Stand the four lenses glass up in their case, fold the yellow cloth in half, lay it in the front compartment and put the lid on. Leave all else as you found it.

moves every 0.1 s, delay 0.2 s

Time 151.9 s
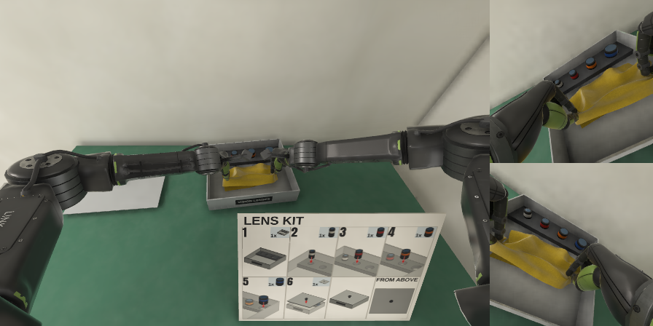C547 R528637365484599499490500599000t505548620i517550623m507545563r490543556l478542551e594551305 L486636362515599502511500401000t514461624i517454624m507455563r490457556l478458551e413569303

R499499499
hold
Lt504489496i501507497m500500501r500501501l500500501
Lt504487496i501508497m500500502r500501502l500501502
Lt505484495i502512495
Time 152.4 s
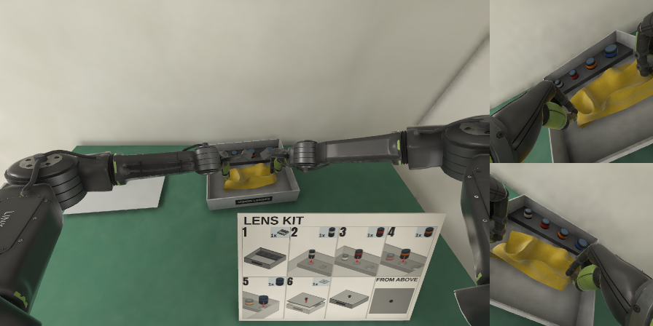C547 R528637365484599499490500599000t505548620i518550623m507545563r490543556l478542551e594551305 L486636362515599502511500401000t512461624i518454624m507455563r490457556l478458551e413569303

Lt505482494i503514494m500499500r499500500l501500500
Lt504491498i501506498m500500499
Lt504492498i501503499m500501501r500500501l501500501
Lt504493498i500502499m500501503r500501503l500501502
Lt504495499i500501500m500501505r500501504l500501504
Lt503494498i500502499m500500505r500501504l500501503
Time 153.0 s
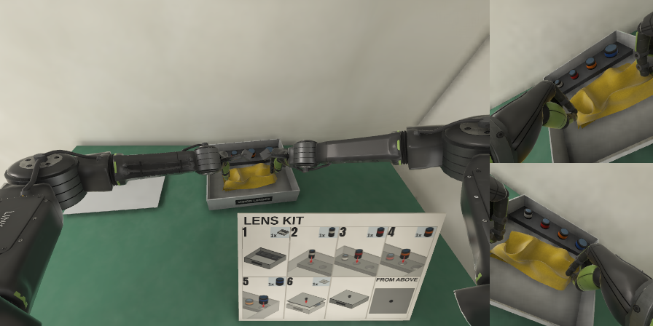C547 R528637365484599499490500599000t505548620i518550623m507545563r490543556l478542551e594551305 L486636362515599502511500401000t512461625i517453624m507455564r490458557l479459552e413569303

Li500502499l501501503
Lm500500502
Lt504490497i501504498
Lt504489497i501505498m500500499r500500499l500500499
Lm500500498r500500498l500499498
hold
Lm500500498
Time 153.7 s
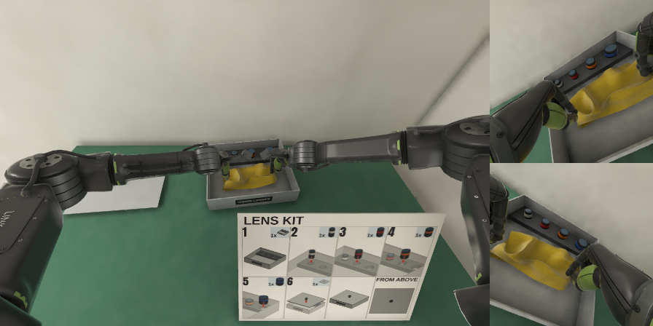C547 R528637365484599499490500599000t505548620i518550623m507545563r490543556l478542551e594551305 L486636362515599502511500401000t512462625i518454624m507456569r490459561l478460555e413569303

Lt504490497i501503499m500500499
Li500503499
hold
Li500505498
Lt504490497
Lt504489497i501507498r500499499
Lt504484495i502512495m500500499r500499498l500500499
Lt504487496i502510496m500500498r500499498l500499498
Lt504493498i501503499m500500499r500500499l500500499
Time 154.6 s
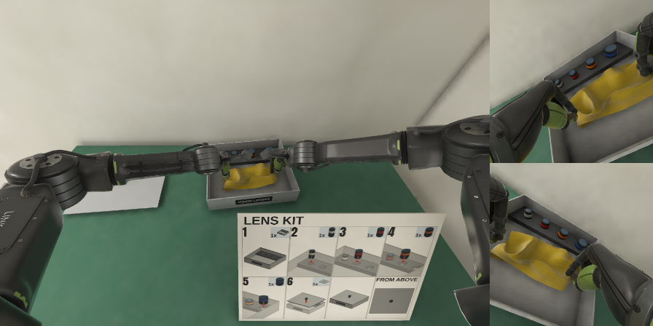C547 R528637365484599499490500599000t505548620i518550623m507545563r490543556l478542551e594551305 L486636362515599502511500401000t512461624i517452624m507456568r490458560l478460555e413569303

Lt504494498i500501499m500500501r500501501l501500501
Li500502499m500500503r500501503l501501502
Lt504491498i500504499l501501502
Lt504489497i501505498m500500501r500500501
Lm500500499r500500499l500500499
Lt504485495i502512495
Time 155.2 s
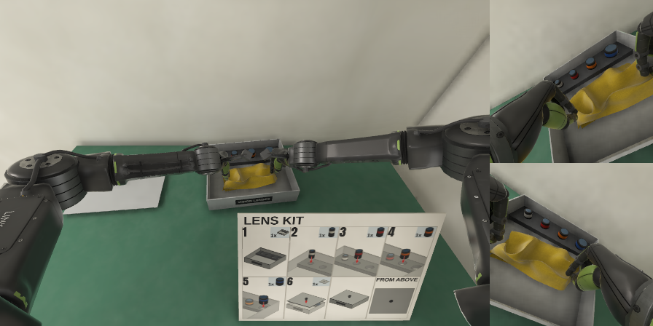C547 R528637365484599499490500599000t505548620i518550623m507545563r490543556l478542551e594551305 L486636362515599502511500401000t512462624i517453624m507456569r490459561l479460555e413569303

Lt505482493i503515493m500500497r500500498
R500496498 L503497497500499499500t504488495i501509496m500500499r500500499
R500493498 L507495495500498499500t504504499i499490501m500500503r500500502l500500502
R500491499 L508498493t504517500i498478501m500500506l501502503
R500491499 L506503493500499500500t503519501i498479501m500500506l501502503
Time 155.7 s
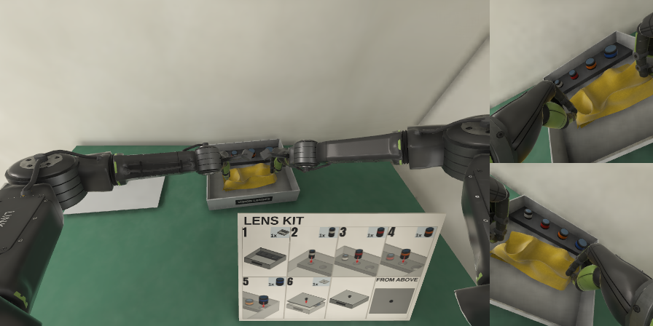C547 R528636365484599499490500599000t505548620i518550623m507545563r490543556l478542551e595551305 L487635361516599502512500401000t511460624i517452624m507456567r490459560l479460554e414569303

L504504495t501515501i499483500m500501503r500500502l501501503
L501502497m500500502r500500502
Lr500500502
Lr500500502l500499501
hold
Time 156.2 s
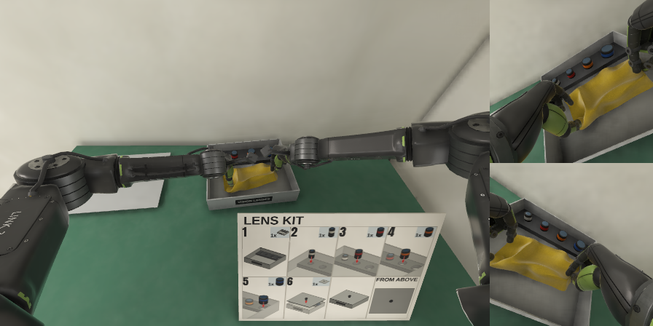C547 R528634365484599499490500599000t505548620i518550623m507545563r490543556l478542551e595549305 L489636359516599502514500401022t515479624i515428625m507456574r490459564l479462559e415571303

hold
Lr500501501
R500495500
R501487502
R503480504
R504477504e501484498
R505475505e500482498
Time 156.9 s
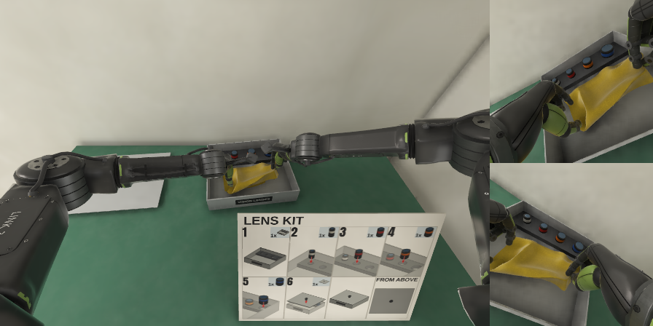C547 R528629366484599499490500599000t505548620i518550623m507545563r490543556l478542551e596547304 L489636359516599502514500401022t515479624i515427625m507456574r490460566l479461559e415571303

R505474506
R504476505
R503479504
R503483503
R501490501
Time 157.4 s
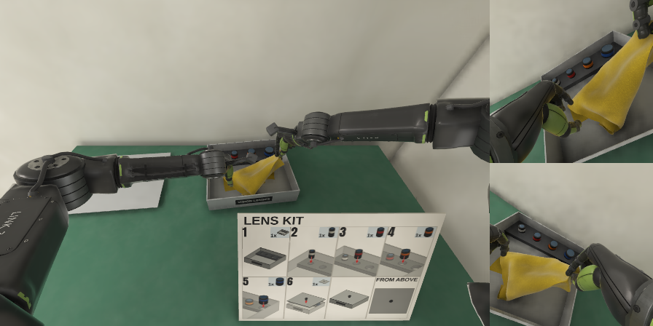C547 R531617370484599499490500599000t505548620i518550623m507545563r490543556l478542551e597538302 L489636359516599502514500401022t515479624i515427625m507456574r490460566l479461559e415571303

hold
hold
hold
hold
hold
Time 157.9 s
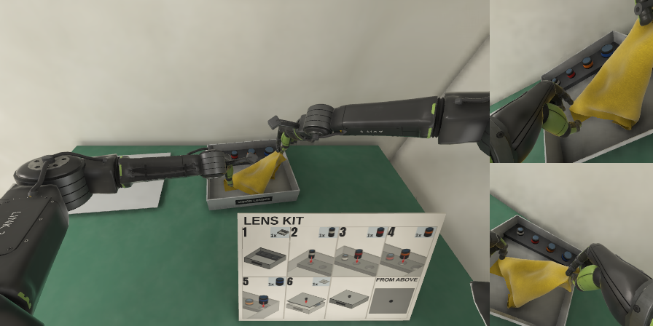C547 R531615370484599499490500599000t505548620i518550623m507545563r490543556l478542551e597537302 L489636359516599502514500401022t515479624i515427625m507456574r490460566l479461559e415571303

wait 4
R499494498500503500500 L499497499500500497500
R498487497500507500500 L498494498501500493500
R496481496500512500500 L497491497502500490500
R494477495500515500500 L496490497502500488500
R494474495500517499500 L495489497502500486500
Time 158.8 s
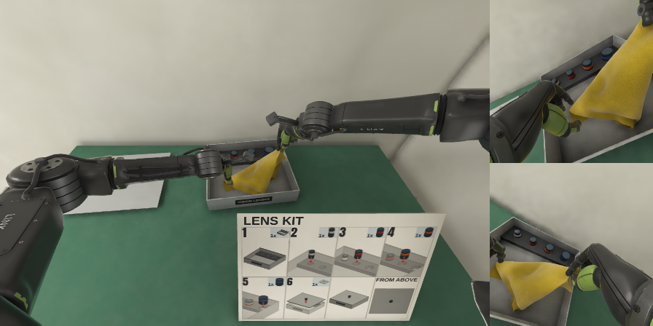C547 R531611370484599500498500600000t505548620i518550623m507545563r490543556l478542551e597536302 L489635359523597503514500401022t515479624i515427625m507456574r490460566l479461559e413571302

R494473495499518499500 L495489497502500484500
R494473495499518500500e484482503 L496488498503500484500e479503485
R494473494500518500500e483481502 L496488497503501484500
R494473494500518500500 L497489497502501486500
R494473495499518500500 L497492497502500488500
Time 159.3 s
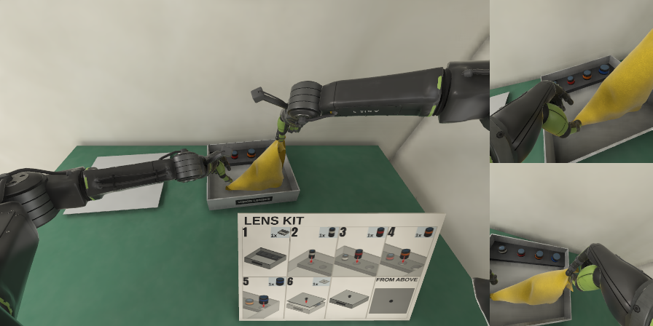C547 R528596368485599506534500594000t505548621i518550623m507545563r490543556l478542551e590526303 L488628358551586507513500401022t515479624i515427625m507456574r490460566l479461559e400574293

R495474496499516500500 L498493498501500490500
R496478496500514499500 L499495498501500493500
R497483496500511499500 L499497499
R499488497500508500500 L500498499500500499500
R500493498500505500500
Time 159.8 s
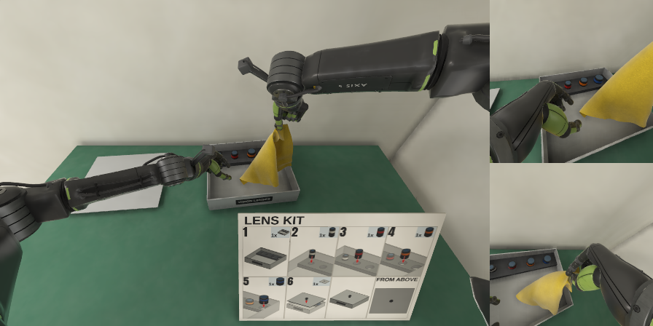C547 R526584367488599509559500581000t505548621i518550623m507545563r490543556l478542551e581519303 L487625358564577509513500401022t515479624i515427625m507456574r490460566l479461559e395576288

hold
hold
hold
hold
L501499499
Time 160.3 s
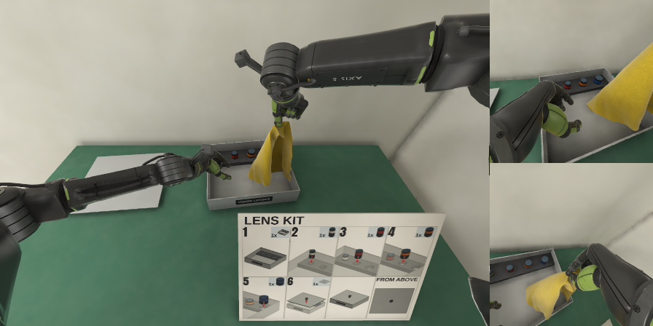C547 R525582366488599510563500578000t506547621i518550623m507545563r490543556l478542551e580518303 L487625358564576508513500401022t515479624i515427625m507456574r490460566l479461559e395576288

R502500499 L502499499
hold
R502499499
hold
hold
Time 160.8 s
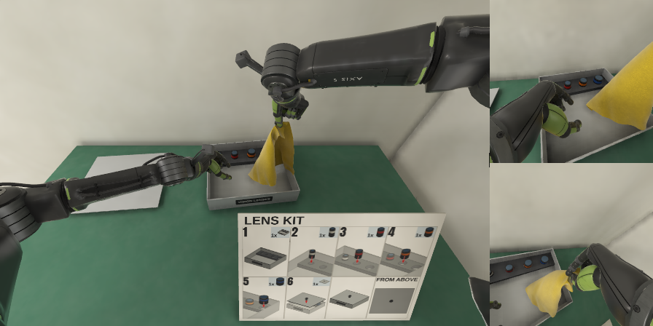C547 R526583366488599510562500578000t506547621i518550623m507545563r490543556l478542551e580518303 L487625358564577508513500401022t515479624i515427625m507456574r490460566l479461559e396576288

R500499499
hold
hold
hold
hold
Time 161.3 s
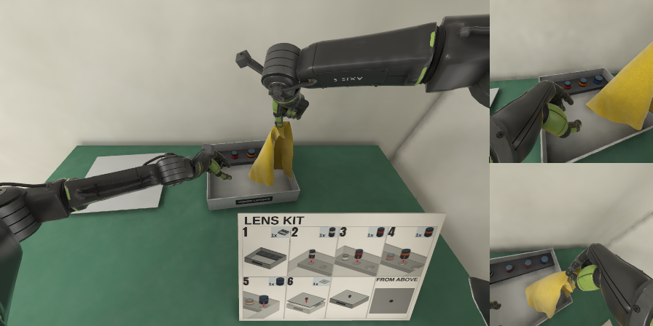C547 R526583367488599510562500578000t506547621i518550623m507545563r490543556l478542551e580518303 L487625358564576508513500401022t515479624i515427625m507456574r490460566l479461559e396576288

hold
hold
hold
hold
hold
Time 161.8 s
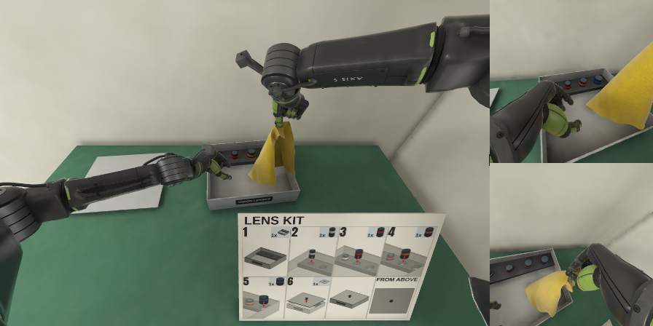C547 R526583367488599510562500578000t506547621i518550623m507545563r490543556l478542551e580518303 L487625358564576508513500401022t515479624i515427625m507456574r490460566l479461559e396576288

hold
hold
hold
hold
hold
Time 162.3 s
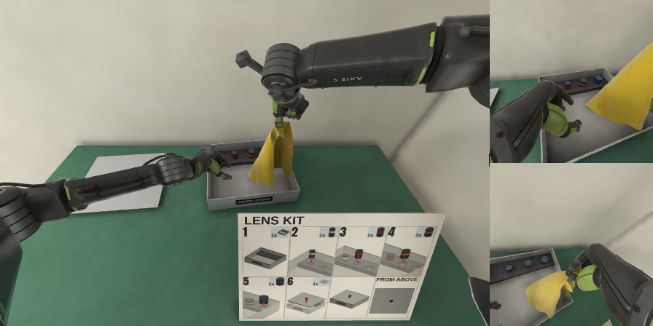C547 R526583367488599510562500578000t506547621i518550623m507545563r490543556l478542551e580518303 L487625358564576508513500401022t515479624i515427625m507456574r490460566l479461559e396576288

hold
hold
hold
hold
hold
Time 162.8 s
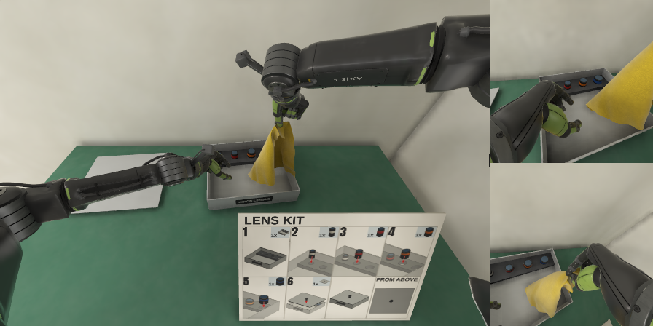C547 R526583367488599510562500578000t506547621i518550623m507545563r490543556l478542551e580518303 L487625358564577508513500401022t515479624i515427625m507456574r490460566l479461559e396576288

hold
hold
hold
hold
hold
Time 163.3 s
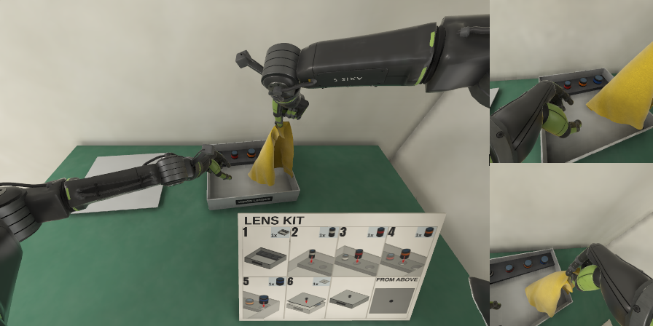C547 R526583367488599510562500578000t506547621i518550623m507545563r490543556l478542551e580518303 L487625358564577508513500401022t515479624i515427625m507456574r490460566l479461559e396576288

hold
hold
hold
hold
hold
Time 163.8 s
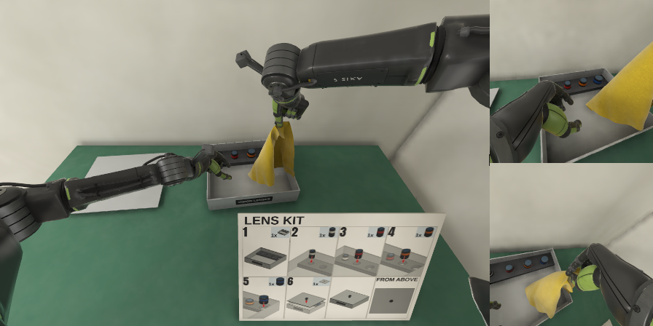C547 R526583367488599510562500578000t505547621i518550623m507545563r490543556l478542551e580518303 L487625358564577508513500401022t515479624i515427625m507456574r490460566l479461559e396576288

hold
hold
hold
hold
hold
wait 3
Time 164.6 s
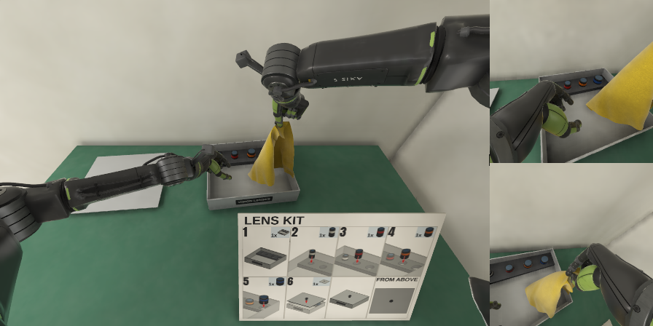C547 R526583367488599510562500578000t505547621i518550623m507545563r490543556l478542551e580518303 L487625358564577508513500401022t515479624i515427625m507456574r490460566l479461559e396576288

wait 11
R500497499500502500500 L500493495500496500500
R499495499500505500500 L499485491500493500500
R498493499500508500500 L499479488500490500500
R498492499500511500500 L498476487500488500500
R498491499500512500500 L498475486500487500500
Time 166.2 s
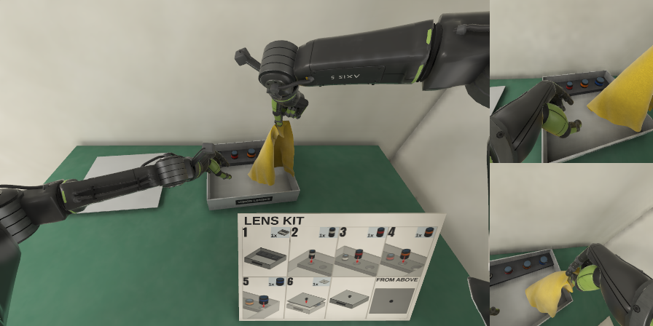C547 R525581367489599511568500573000t505547621i518550623m507545563r490543556l478542551e578517304 L487620355563576514522500403022t515479624i515427625m507456574r490460566l479461559e395577287

R497491499500513501500 L499474486500487500500e503494505
R497491500500513501500 L499474487500488501500
R498491500500513500500 L499476487500489501500
R498491499500513500500 L500480489500490500500
R497490499500513500500 L500485492500493500500
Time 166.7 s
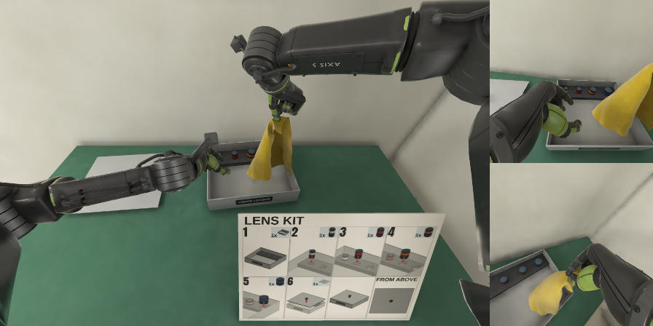C547 R524577367491599513582500557000t505547621i518550623m507545563r490543556l478542551e572516305 L485608349558577528543500410022t515479624i515427625m507456574r490460566l479461559e395575289

R497490500500514500500 L501492495500496500500
R498491500500514500500 L501496498
R498492500500513500500
R498491500499512500500
R498491499500511500500
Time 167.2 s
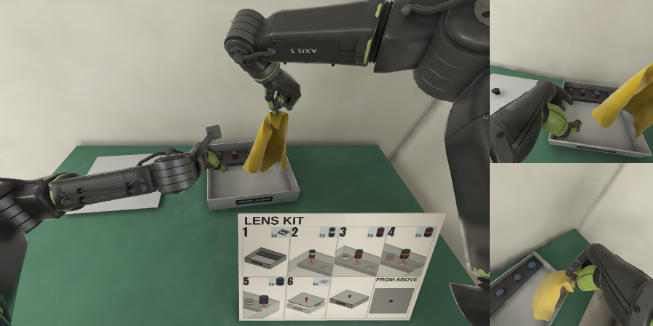C547 R522572368495599515595500532000t505547621i518550623m507545563r490543556l478542551e561515306 L485603347556576533551500414022t515479624i515427625m507456574r490460566l479461559e398574291

R498493499500510500500
R499495499500508500500 L501499498
R500496499500505500500
R501497499500503500500
hold
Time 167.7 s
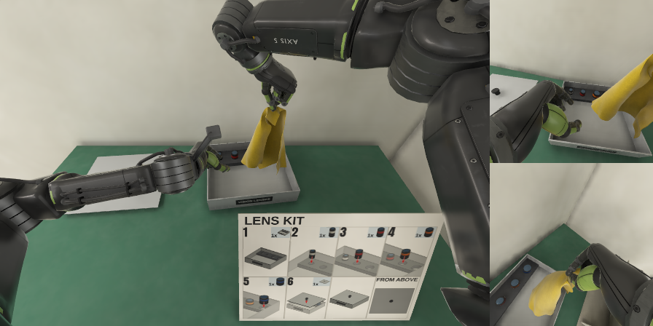C547 R521569368497599515599500516000t505547621i518550623m507545563r490543556l478542551e555516307 L485603347556576533551500414022t515479624i515427625m507456574r490460566l479461559e398574291

hold
hold
hold
hold
hold
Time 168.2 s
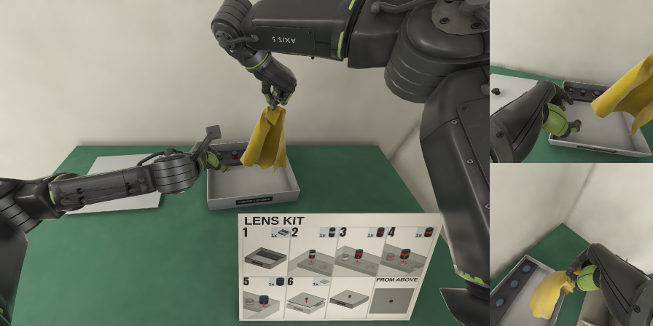C547 R521569368498599515599500514000t505547621i518550623m507545563r490543556l478542551e554516307 L485603347556576533551500414022t515479624i515427625m507456574r490460566l479461559e397574291

hold
hold
hold
hold
hold
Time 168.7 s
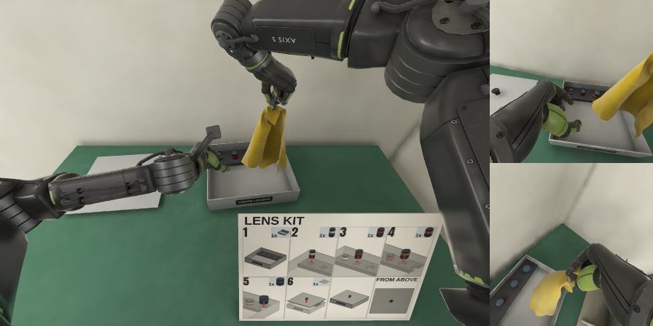C547 R521569368498599515599500515000t505547621i518550623m507545563r490543556l478542551e554516307 L485603347556576533551500414022t515479624i515427625m507456574r490460566l479461559e397574291

hold
hold
hold
hold
hold
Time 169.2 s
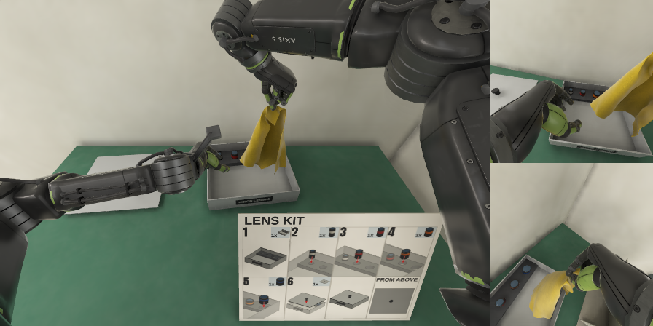C547 R521569368498599515599500515000t505547621i518550623m507545563r490543556l478542551e554516307 L485603347556576533551500414022t515479624i515427625m507456574r490460566l479461559e397574291

hold
hold
hold
hold
hold
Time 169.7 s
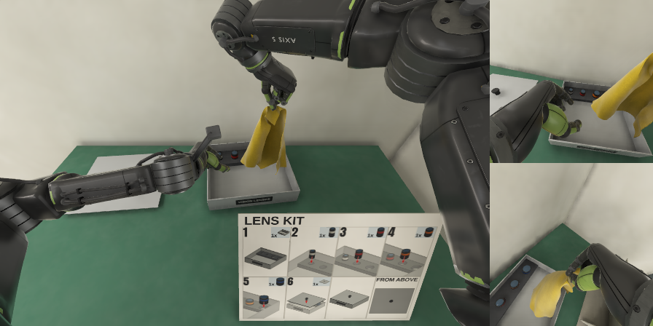C547 R521569368498599515599500515000t505547621i518550623m507545563r490543556l478542551e554516307 L485603347556576533551500414022t515479624i515427625m507456574r490460566l479461559e397574291

hold
hold
hold
hold
hold
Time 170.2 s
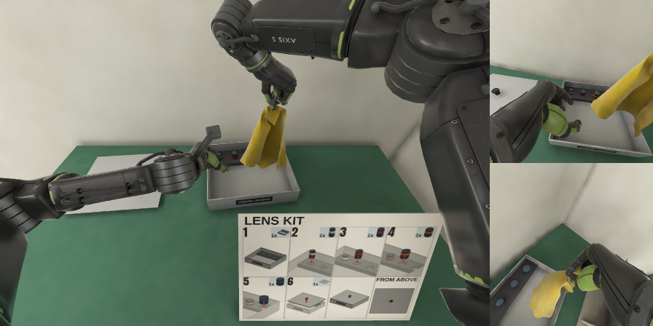C547 R521569368498599515599500515000t505547621i518550623m507545563r490543556l478542551e554516307 L485603347556576533551500414022t515479624i515427625m507456574r490460566l479461559e397574291

hold
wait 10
R499498500501501502500 L503493499501497500500t500502500i500498500
R497496501501502504500 L506487499502494499500
R495495501500504506500 L508482500502492497500e514496512
R492494502500505507500 L509480500503490497500
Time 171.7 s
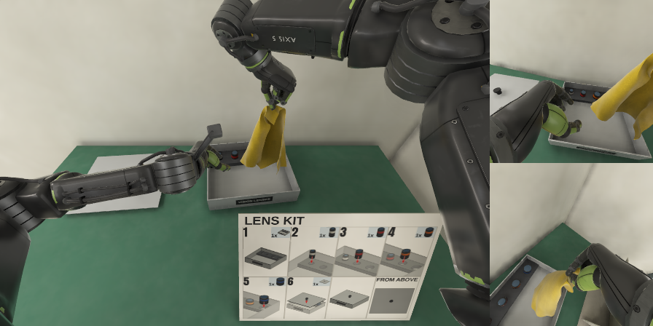C547 R520568369495599516599503513000t505547621i518550623m507545563r490543556l478542551e554516307 L486600347555575536555501416024t515480624i515426625m507456574r490460566l479461559e400574293

R490493504501505508500 L509479499503489497500
R490493504501506509500 L509479499503490497500
R489493503501506510500 L508483500502492498500
R489493503501506510500 L506487499501494498500
R489492504501506510500 L503492499501496499500
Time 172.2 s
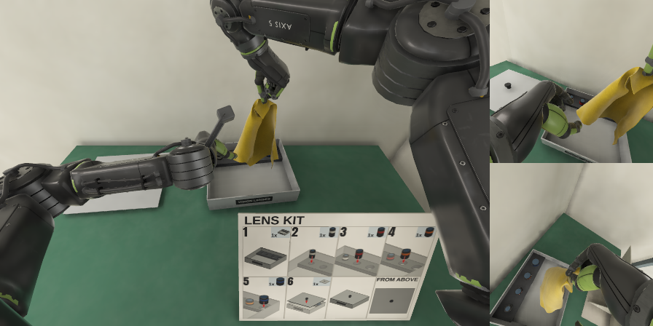C547 R514565372482597518598518503000t505547621i518550623m507545563r490543556l478542551e551517307 L490589348551570549569501428025t515481624i515425625m507456574r490460566l479461559e409572300

R489492504501507510500
R488492504501507510500
R488493504501506510500
R489493503501506510500
R490493503501506509500
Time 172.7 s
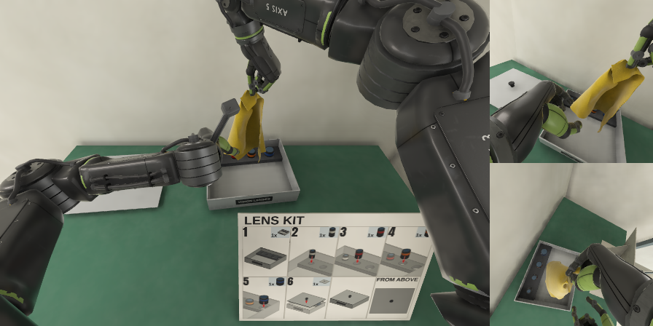C547 R507561375468592523594534492000t505547621i518549623m507545563r490543556l478542551e547519307 L491588348550570552571500430025t515481624i515425625m507456574r490460566l479461559e411572301

R490494503501505509500
R491495502501505508500
R495495501500504505500
R497496500500502504500
R498498499
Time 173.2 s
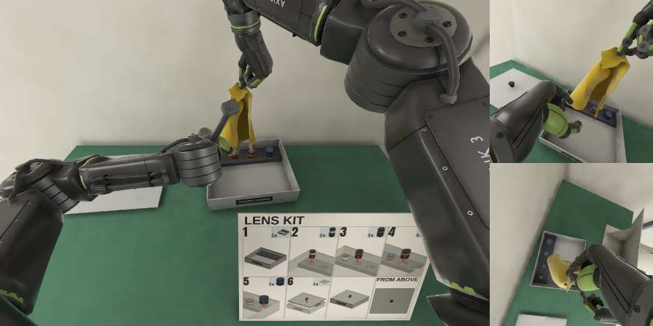C547 R501558377456585528585549483000t505547621i518549623m507545563r490543556l478542551e543520307 L491588348550570552571500430025t515481624i515425625m507456574r490460566l479461559e411572301

hold
hold
hold
R502499498500501500500
hold
